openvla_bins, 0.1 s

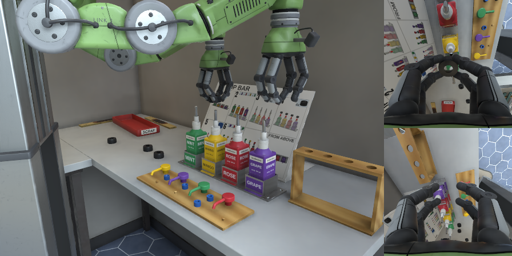R 203 -73 697, 3 96 27, -88 15 -45, 32, tips 18 -24 146, 18 24 146, -18 24 146, -18 -24 147. L 74 -99 986, 3 96 27, -85 17 -50, 14, tips 20 15 145, 18 -15 145, -18 -15 145, -18 17 145. Base. Camera 1220, -3 -96 -27

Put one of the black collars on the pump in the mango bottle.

128 128 128 128 128 128 65 128 128 128 128 128 128 128 128 128 128 128 128 128 131 127 128 127 128 0 128 129 128 128 127 128 128 127 129 128 129 129 128 128 128
